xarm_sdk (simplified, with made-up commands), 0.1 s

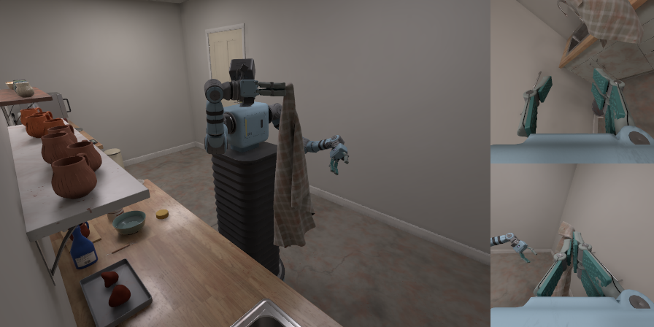R 483 -243 1558, 50 86 -5, 82 -45 35, 1. L 511 182 1144, 56 -80 -24, -60 -19 -78, 71. Camera 1102 -954 1678, -70 60 -39, 67 74 -4
right.set_servo_cartesian([483.0, -243.2, 1558.1, 98.6, -69.6, 141.8])
right.set_gripper_position(10)
left.set_servo_cartesian([511.3, 182.3, 1143.9, -106.7, -35.3, -135.0])
left.set_gripper_position(500)

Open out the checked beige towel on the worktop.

right.set_servo_cartesian([485.2, -214.5, 1591.9, 90.8, -66.8, 150.1])
right.set_gripper_position(30)
left.set_servo_cartesian([498.3, 177.0, 1143.7, -102.7, -44.4, -136.6])
left.set_gripper_position(458)
